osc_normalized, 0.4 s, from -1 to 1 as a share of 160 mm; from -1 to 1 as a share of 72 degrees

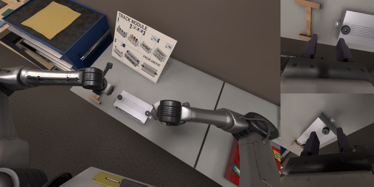R 347 -51 169, 19 7 -98, -74 -64 -19, 45. L 402 250 165, 20 4 -98, -30 -95 -10, 47. Base. Head 14 69. Camera 214 14 711, 35 9 -93, 25 -97 0

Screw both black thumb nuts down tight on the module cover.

[0.008, -0.324, 0.148, 0.033, -0.081, 0.000, -0.49, 0.009, 0.325, 0.146, 0.019, -0.088, -0.001, -0.50, 0.000, 0.000, 0.000, 0.000, 0.000]
